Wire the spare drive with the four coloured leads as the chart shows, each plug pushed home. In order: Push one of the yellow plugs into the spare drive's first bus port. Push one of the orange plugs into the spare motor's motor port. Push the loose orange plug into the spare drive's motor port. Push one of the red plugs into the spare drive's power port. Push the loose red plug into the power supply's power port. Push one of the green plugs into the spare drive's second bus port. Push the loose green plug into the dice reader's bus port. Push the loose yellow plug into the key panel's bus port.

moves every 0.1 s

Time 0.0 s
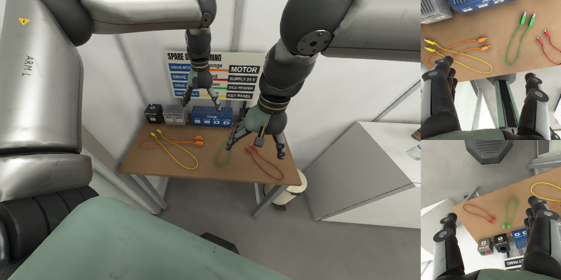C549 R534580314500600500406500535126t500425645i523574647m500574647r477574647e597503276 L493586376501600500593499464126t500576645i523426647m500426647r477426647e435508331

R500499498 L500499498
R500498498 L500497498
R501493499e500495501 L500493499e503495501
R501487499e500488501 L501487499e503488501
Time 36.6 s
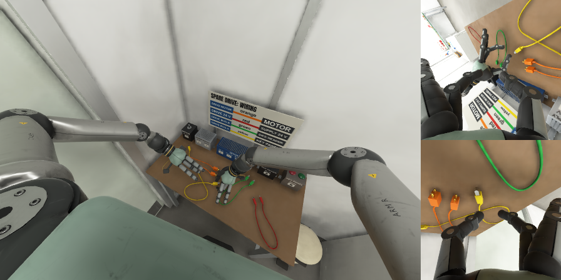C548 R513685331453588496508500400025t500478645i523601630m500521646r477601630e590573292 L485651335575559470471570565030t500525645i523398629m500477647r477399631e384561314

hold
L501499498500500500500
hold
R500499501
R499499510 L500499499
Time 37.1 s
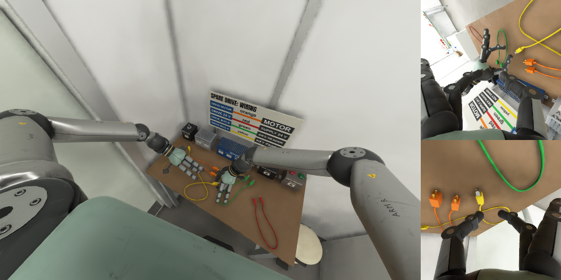C548 R512685332453588496508500400025t500478645i523601630m500521646r477601630e589573292 L485651335576558470471570565030t500525645i523398629m500477647r477399631e384561314

R499500519500499500500
R499500514
hold
hold
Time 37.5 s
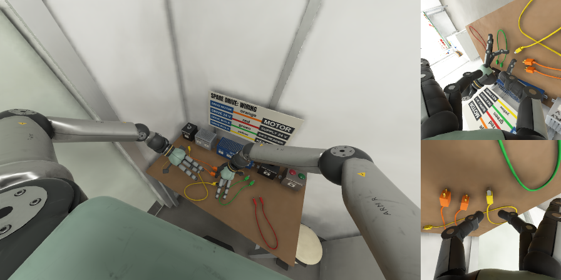C549 R512685337453588495509499400025t500478645i523601630m500521646r477601630e585574293 L485651335576558470471570565030t500525645i523398629m500477647r477399631e384561313

hold
hold
hold
R501499499
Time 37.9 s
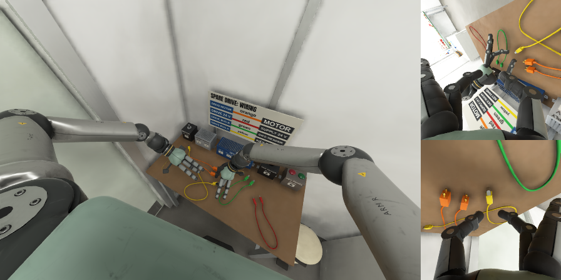C548 R512685337453588496509500400025t500478645i523601630m500521646r477601630e585574294 L485651335576558470471570565030t500525645i523398629m500477647r477399631e384561313

R501500499
hold
hold
R501499498
hold
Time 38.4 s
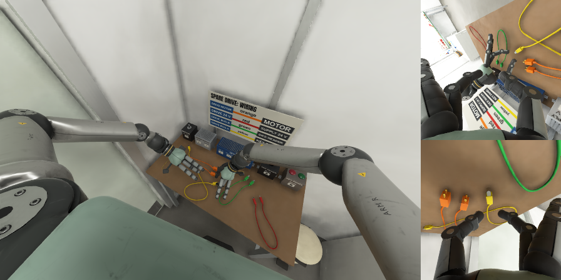C549 R512686337453588496509500400025t500478645i523601630m500521646r477601630e585574294 L485651335576558470471570565030t500525645i523398629m500477647r477399631e384561313

R501506499
R501518499
R500523499 L501499499
R500520499
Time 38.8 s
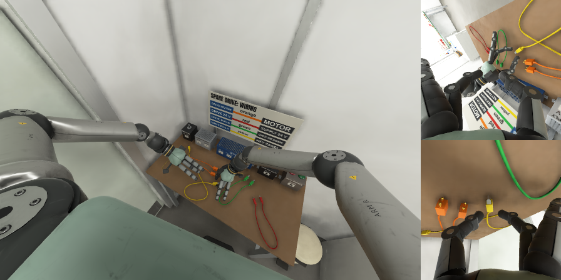C548 R512691337453588495509499400025t500478645i523601630m500521646r477601630e582578293 L485651335576558470471570565030t500525645i523398629m500477647r477399631e384561313

R501514499t500503500m500497500
R501508498t500505500m500495500
R501503498
Rt500505500m500495500
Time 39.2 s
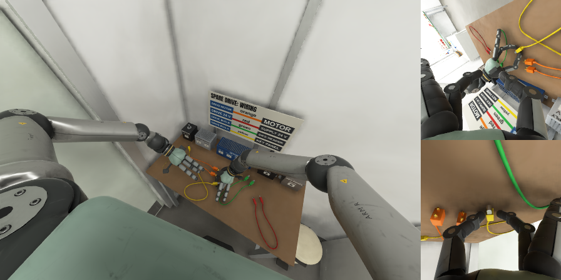C549 R512697337453588495509500400018t500481645i523601630m500517646r477601630e580582292 L485651335576558470471570565030t500525645i523398629m500477647r477399631e384561313

R500499499t500505500m500495500
Rm500495500
Rt500505500m500495500
Rt500504498m500493497
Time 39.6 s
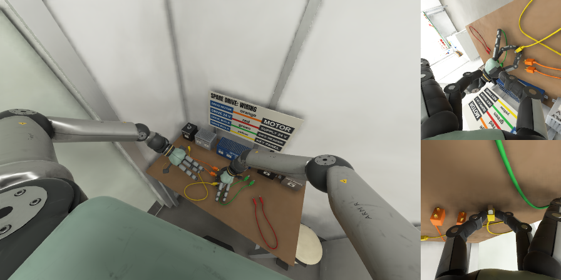C549 R512697337453588496509500400011t500485645i523601630m500514647r477601630e579582292 L485651335576558470471570565030t500525645i523398629m500477647r477399631e384561313

Rt500514493i500498501m500477488r500498501
Rt500523487i500495504m500465477r500495504
Rt500526485i500493506m500463475r500493506
R501497499t500525486i500494504m500463476r500494504
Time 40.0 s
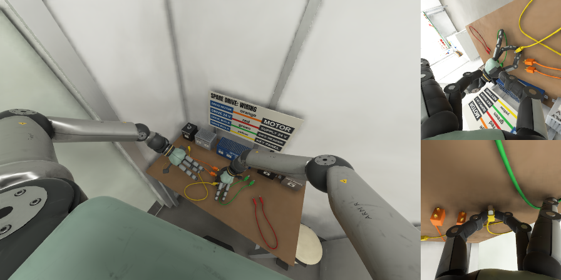C549 R512697337453588496509500400007t500487644i523595636m500512646r477595636e579582292 L485651335576558470471570565030t500525645i523398629m500477647r477399631e384561313

R501492499i500496503r500496503
R501485498t500524487i500497502r500497502
R501478498i500495503r500495503
R500475497i500497502r500497502
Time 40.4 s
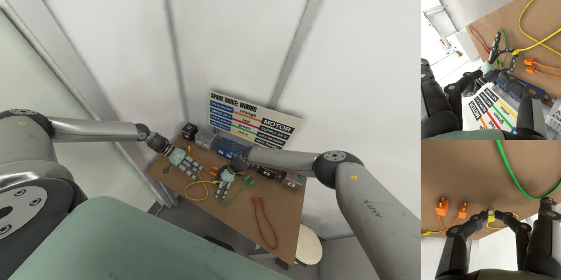C549 R512691337453588496509500400007t500487644i523590639m500512646r477590639e583578293 L485651335576558470471570565030t500525645i523398629m500477647r477399631e384561313

R499474496i500497502r500497502
R498475494503499501500i500496502r500496502
R498475493508497502500i500497501r500497501
R498475492514494504500e524483495
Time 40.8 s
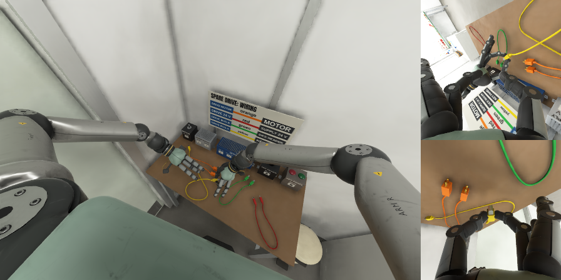C549 R511679335452588502512509401007t500487644i523585642m500512646r477584642e590571292 L485651335576558470471570565030t500525645i523398629m500477647r477399631e384561313

R498476490521490506500i500497502r500497502
R498477489527488507500i500495503r500495503
R497478488530487508500
R496480488528488508500i500498501r500498501e531509478
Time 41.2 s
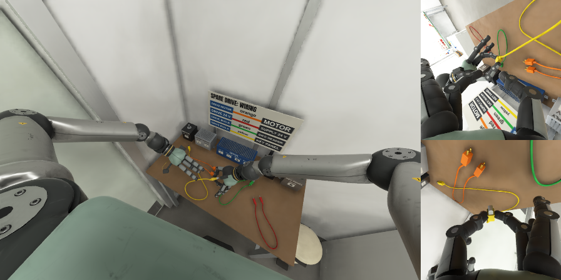C548 R509669331441576526526548416007t500487644i523581644m500512646r477581644e604567287 L485651335576558470471570565030t500525645i523398629m500477647r477399631e384561314

R497483488526489507500e528519475
R497486491521492506500 L509506496
R498490493514494504500 L524518490
R499494496508496502500 L526519489
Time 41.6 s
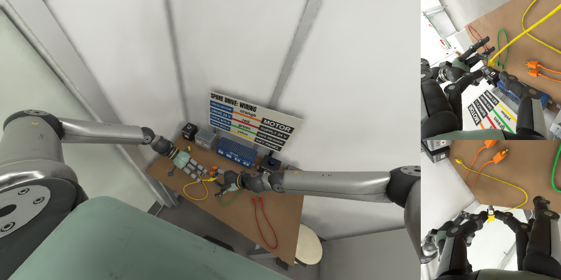C548 R508664329433564537530569435007t500487644i523581644m500512646r477581644e613572279 L489655333576558470471570565030t500525645i523397629m500477647r477399631e387563317

L514510494
L503501498
hold
hold
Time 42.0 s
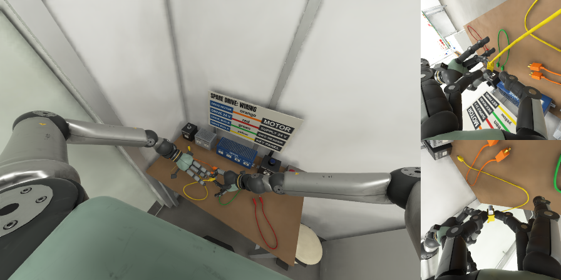C548 R508663328432563538531571437007t500487644i523581644m500512646r477581644e614572278 L493658332576558470471570565030t500525645i523397629m500477647r477399631e389565318

R501499498
hold
hold
hold
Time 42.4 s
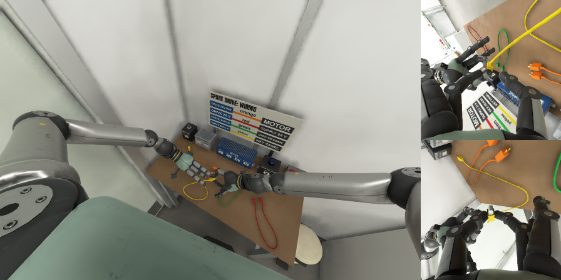C548 R508663328432563538531571437007t500487644i523581644m500512646r477581644e614572278 L493658332576558470471570565030t500525645i523397629m500477647r477399631e389565318

R501499498
hold
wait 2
L509505494503499500500
L518511489506498499500e507507505
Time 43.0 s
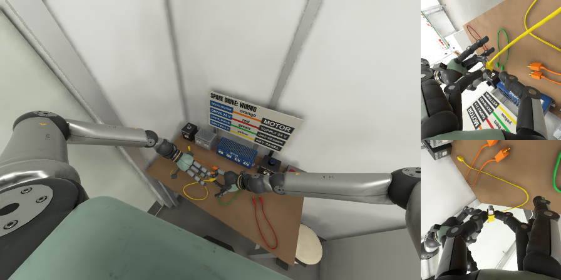C548 R508663328432563538531571437007t500487644i523581644m500512646r477581644e614572278 L493658332576558471471570565030t500525645i523397629m500477647r477399631e389566318

L519511490
L515508494t500499500m500502500r500498498
L509506497t500495500m500506500
L505504498
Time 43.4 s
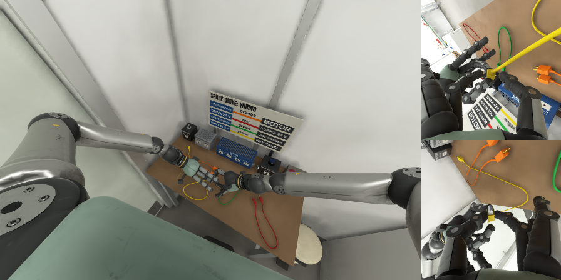C548 R508663328432563538531571437007t500487644i523581644m500512646r477581644e614572278 L500663329577559474471567568029t500524645i523397629m500478647r477399631e393569321

L502501498t500495500m500506500r500498498
Lt500495500m500506500
L501499498t500495500m500506500
Lt500495500m500506500
